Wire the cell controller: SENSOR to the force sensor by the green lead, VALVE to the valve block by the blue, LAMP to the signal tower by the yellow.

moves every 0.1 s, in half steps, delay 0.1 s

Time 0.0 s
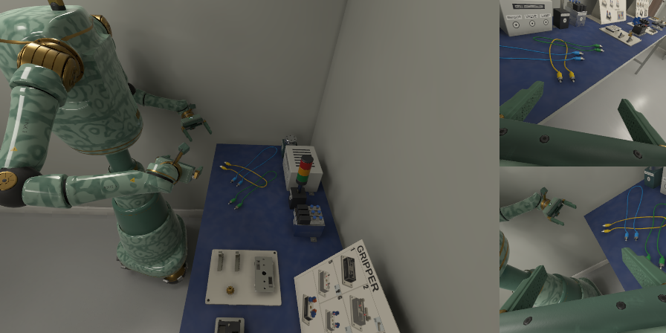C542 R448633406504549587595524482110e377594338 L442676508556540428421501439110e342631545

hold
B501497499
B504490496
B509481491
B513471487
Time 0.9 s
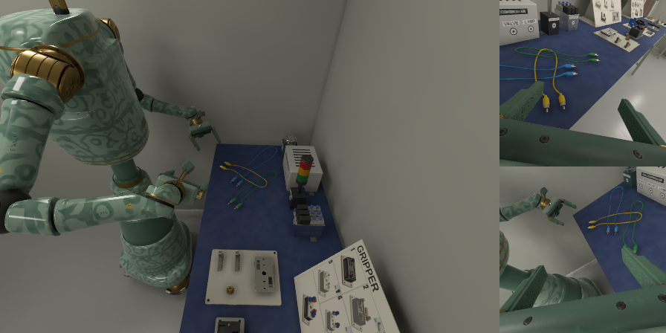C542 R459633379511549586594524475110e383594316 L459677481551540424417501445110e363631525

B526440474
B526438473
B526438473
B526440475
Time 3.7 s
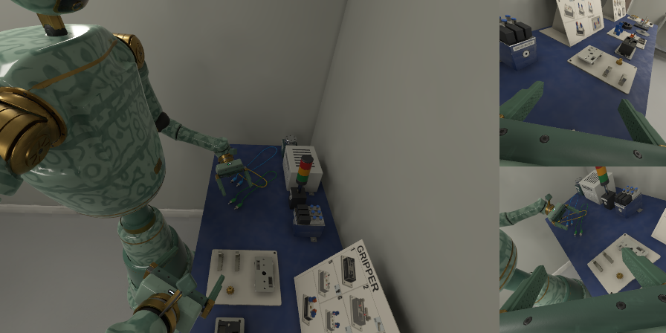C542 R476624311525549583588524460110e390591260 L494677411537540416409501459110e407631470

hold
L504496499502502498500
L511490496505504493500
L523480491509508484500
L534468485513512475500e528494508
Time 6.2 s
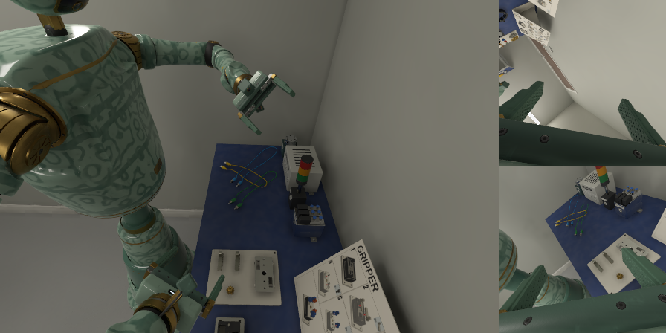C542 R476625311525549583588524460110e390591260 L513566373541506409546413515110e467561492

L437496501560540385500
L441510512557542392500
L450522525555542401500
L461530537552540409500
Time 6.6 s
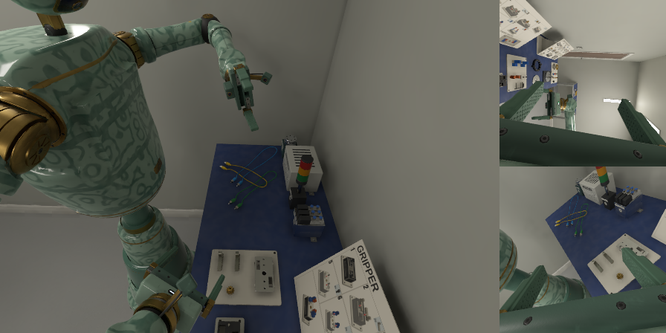C542 R476625311525549583588524460110e390591260 L501567376522521405465411472110e464542495

L471532545550538418500
L478532550548536427500
L485530552544534436500e469440507
L491528553539530445500e469448507
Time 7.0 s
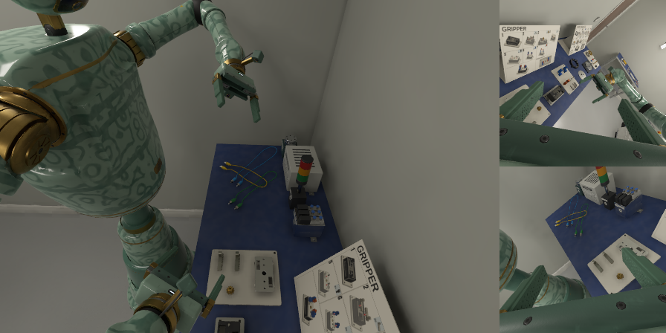C542 R476625311525549583588524460110e390591260 L496574385515541410420452464110e459532498

L495524552535526454500e471456506
L496520548531522463500e474464503
L498514539525518472500e480472502
L500510531518514480500e484480501
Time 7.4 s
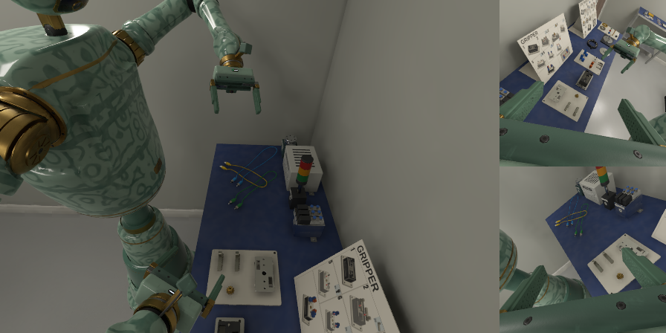C542 R476625311525549583588524460110e390591260 L495579397515559421403492475110e451521500

L500508520514510487500e490486500
L501504512509504492500
L499500504503502497500
hold
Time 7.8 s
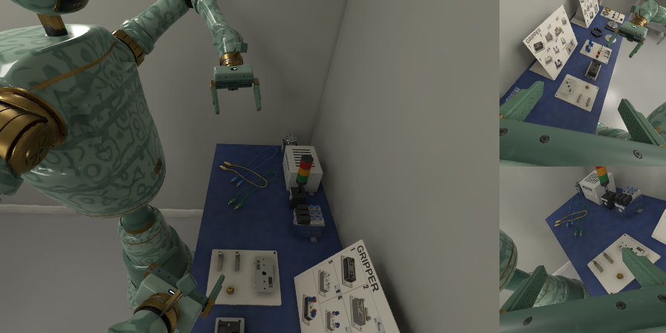C542 R476625311525549583588524460110e390591260 L495580401516563424402500480110e449519500

hold
L500502500500500500460
L499514504500506500460
L499530513500512500460
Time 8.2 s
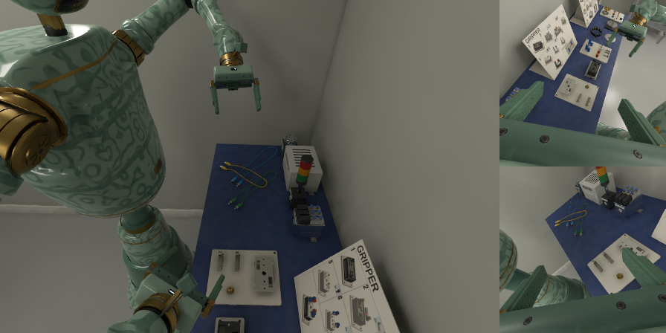C542 R476625311525549583588524460110e390591260 L494581401515563424402500481095e450519500

L499554523498522500469
L496574528498530500500
L494584532498534500500
L495586534500536500500
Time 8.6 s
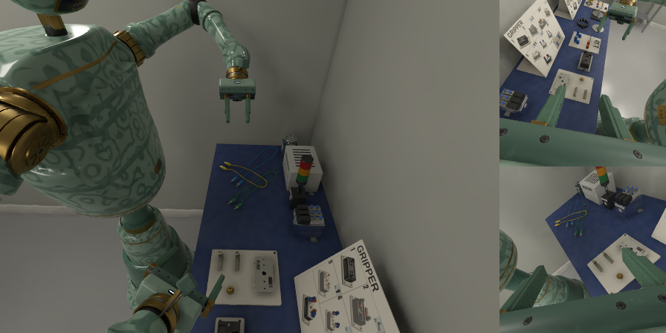C542 R476625311525549583588524460110e390591260 L494596406498562422400500502049e454537505

L495586534500536500500
L495586534498536500500e522558489
L493586534498536500500e526552480
L493586534500536500500e524546477
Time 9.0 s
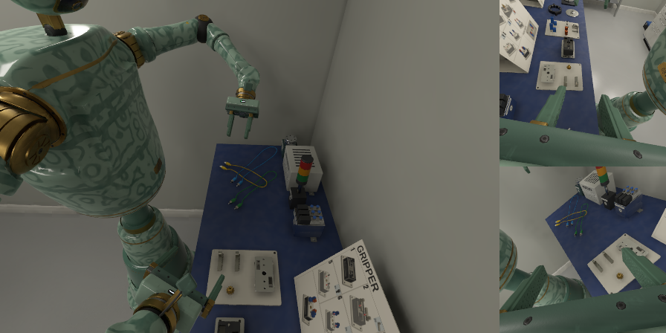C542 R476624311525549583588524460110e390591260 L492614414477561424404500529049e459551503

L495586534500534500500e530546467
L495586534500536500500
L495582534500536500500
L492578530500532500500
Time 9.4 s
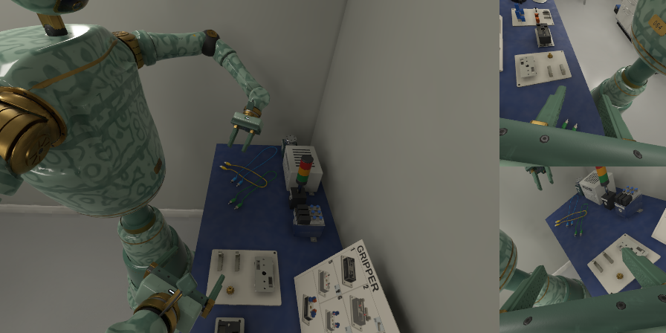C542 R476625311525549583588524460110e390591260 L491631420459560431414499551049e464558497

L492560522500524500500
L494540511500516498500
L497520505502508498500
hold
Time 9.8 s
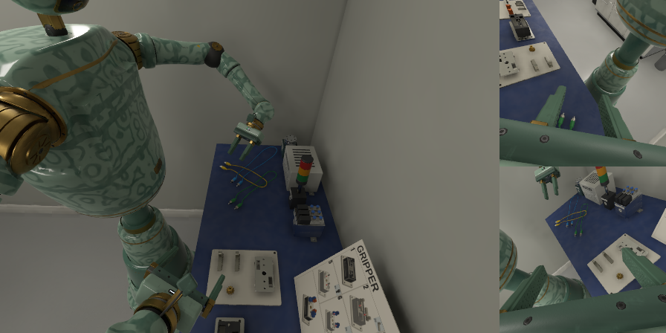C542 R476625311525549583588524460110e390591260 L490643424449560439423500564049e468567490

hold
L498498500500500500500
R500500500
R500504500 L500504500
R500514500e500510498 L500514500e495528505
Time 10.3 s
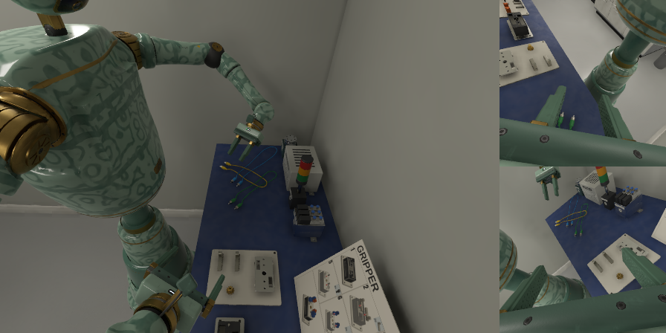C542 R476625311525549583588524460110e390591260 L490643424449560439423500564049e468567490

R500526500e501522496 L500526500e492548510
R498536500e501532496 L498538502e492558512
R500542500e502536498 L500544500e493562508
R500552500e502538500 L500552500e495564503
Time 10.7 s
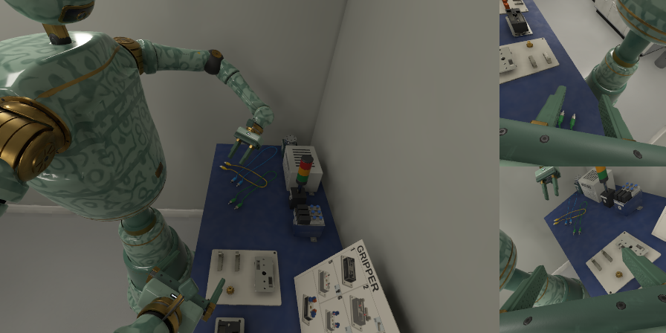C542 R476630311525549583588524460110e391595259 L490648424449560439423500564049e467576491

R500548500e502536500 L500548500e497558503
R500538500e500534498 L498538500e497548505
R498536500e500534498 L498536500e499544504
R498536500e500536498 L500536500e499546504
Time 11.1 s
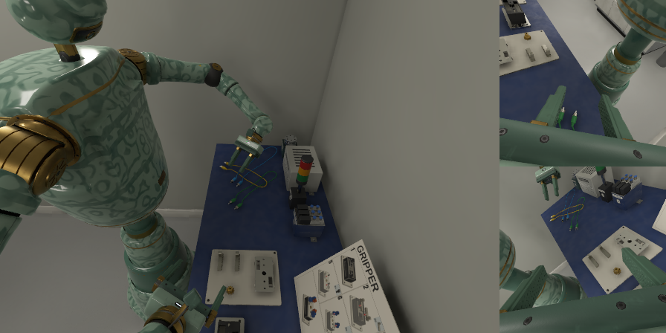C542 R476640311525549583588524460110e391603259 L490658424449560439423500564049e466588492

R500538500e500538498 L500540500e499550504
R500542500e502540500 L500542500e499550504
R500540500e502538500 L498540500e499548504
R498538500e500536500 L498536502500500500500e499544504
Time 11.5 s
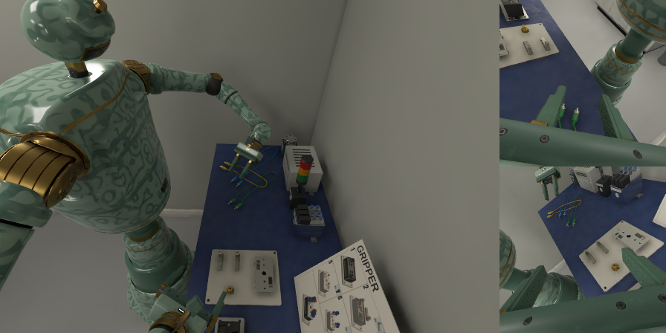C542 R476650311525549583588524460110e391613259 L490668424449560439423500564049e465601494

R498536500e500534500 L500536500e501544504
R500536500e500536500 L500536500e501544504
R500534500e502536500 L500536500e501544506
R500536500e500538500 L498538500e499546506
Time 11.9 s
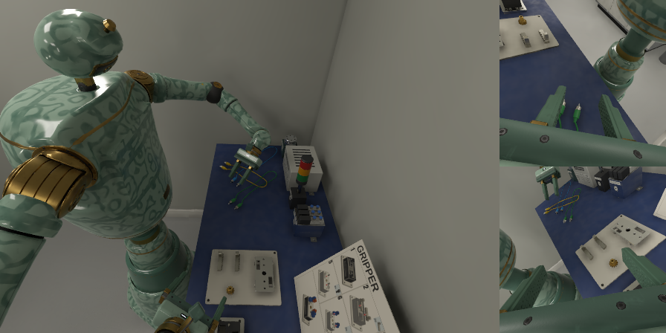C542 R476657311525549583588524460110e391619259 L490675424449560439423500564049e465608494

R498538500e500538500 L498538500e499548506
R498540500e500538500 L500540500e501548506
R500540500e502540500 L500540500e501550506
R500542500e502542502 L500540500e499550506
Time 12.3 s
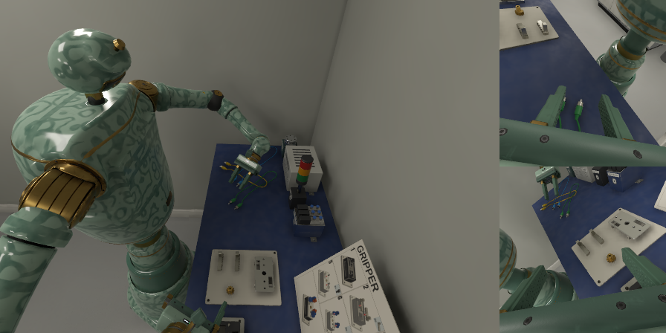C542 R476666311525549583588524460110e391627259 L490684424449560439423500564049e465618496

R500538500e500540502 L500538500e499548506
R498536500e500538502 L498536500e499548506
R498530500e498536500 L498530500e500544508
R498520502e498532500 L500522500e500538510
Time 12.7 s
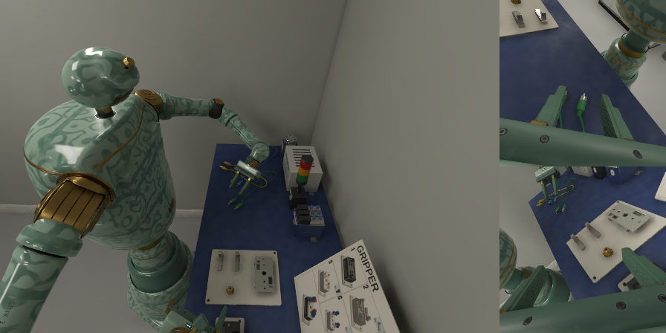C542 R476675311525549583588524460110e391638259 L490693424448560439423500564049e465631498

R500510500e498520500 L500510500e497524507
Le497510503
R498500500
hold
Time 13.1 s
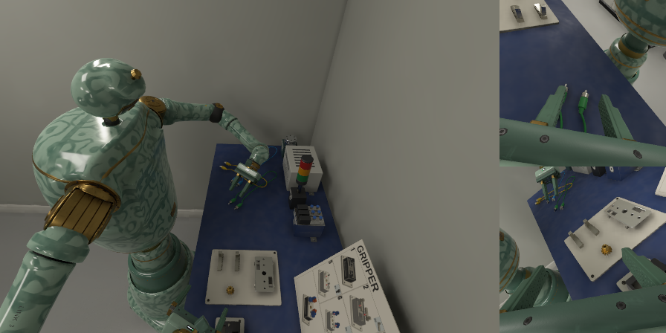C542 R476677311525549583588524460110e391640259 L490695424449560439423500564049e465634499

hold
L498504500500502500480
R500500500 L489518498500506500500
L483536495500512500500
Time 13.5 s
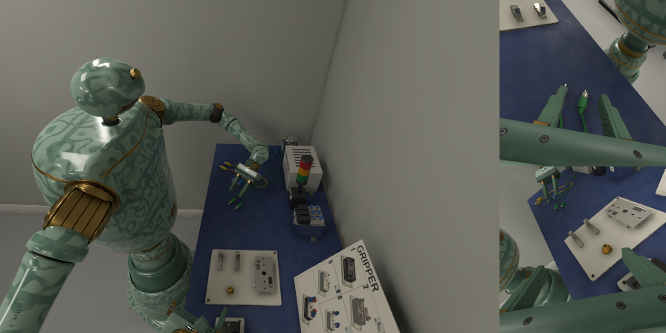C542 R476677311525549583588524460110e391640259 L490696424448560439424500565029e465635498

L482548494500512500500
L486550493502510500500
L489538494
L495522497
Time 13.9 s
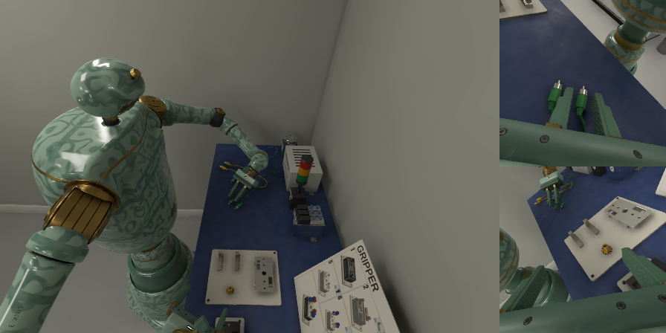C542 R476677311525549583588524460110e391640259 L486706423443560444430499571029e466639493

L500510500
hold
hold
L500506500500500500471
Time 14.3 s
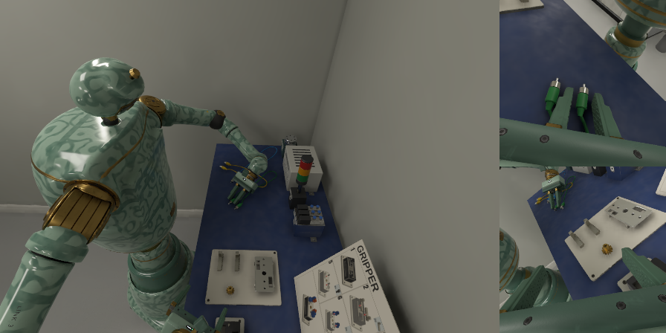C542 R476677311525549583588524460110e391640259 L486707423443560444430500571029e467640493

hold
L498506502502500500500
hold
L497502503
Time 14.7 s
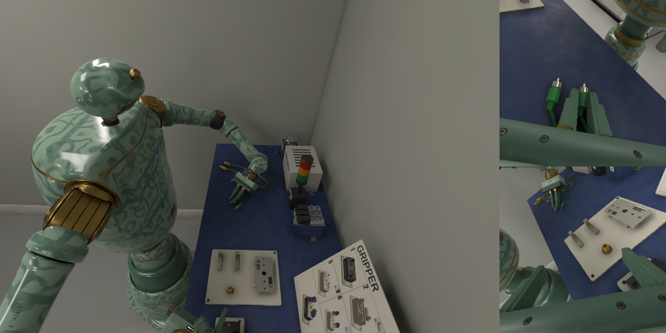C542 R476677311525549583588524460110e391640259 L486707422443560444430500571013e467640493

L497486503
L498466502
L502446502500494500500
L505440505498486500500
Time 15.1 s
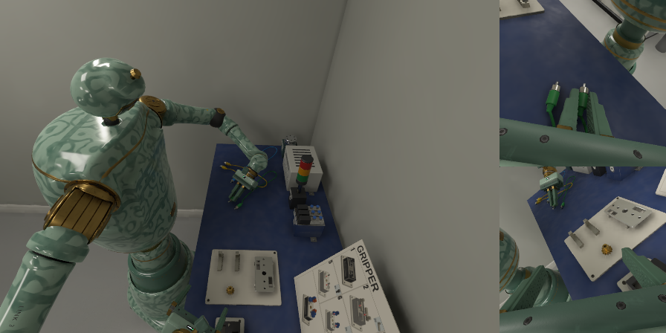C542 R476677311525549583588524460110e391640259 L486702423444561444429500571014e466638495

L509458512496476501500
L514478519494468501500
L517492521492464502500
L517498521494462499500
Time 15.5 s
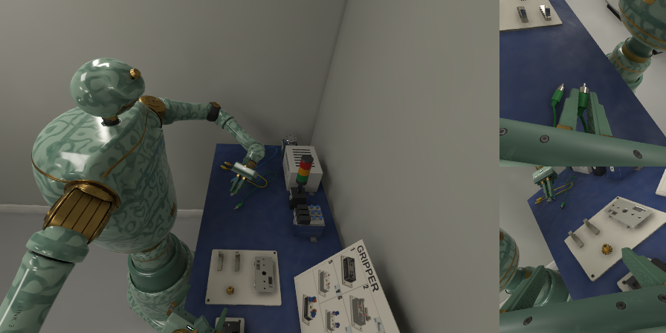C542 R476677311525549583588524460110e391640259 L489694426458558430415501553013e458635505

L515498523494462499500
L517496523494462501500
L517496523494462501500
L518498525496462499500
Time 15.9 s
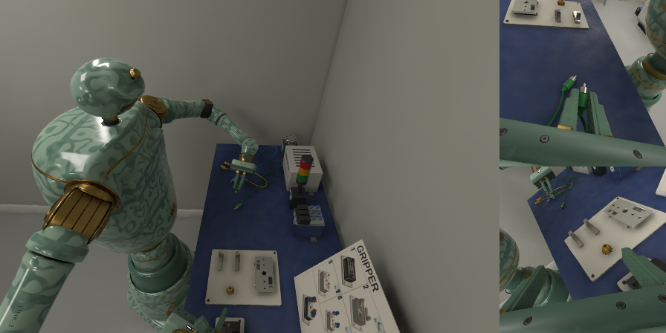C542 R476677311525549583588524460110e391640259 L493694431479555419404502526013e448635512

L518498525496464499500
L518496525494464499500
L519496524494462499500
L519496524494462499500
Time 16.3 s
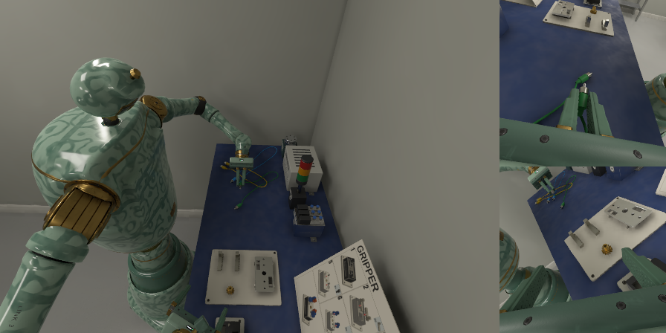C542 R476677311525549583588524460110e391640259 L497693436503552415400503499013e439634518

L518496527494462501500
L518496527494462501500
L518498527496462499500
L518498529496462499500
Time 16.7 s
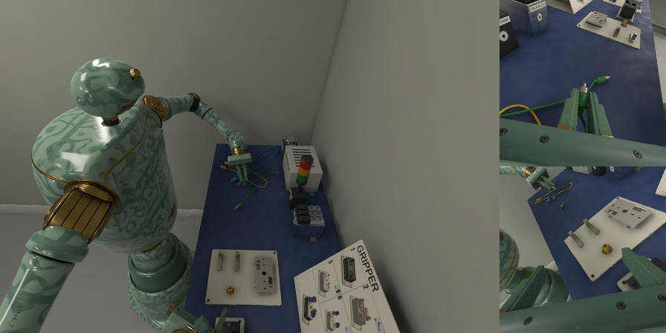C542 R476677311525549583588524460110e391640259 L501693442527549417404502470013e431632521

L518496529494462499500
L516496529494462499500
L519496531496462501500
L524498534496462501500
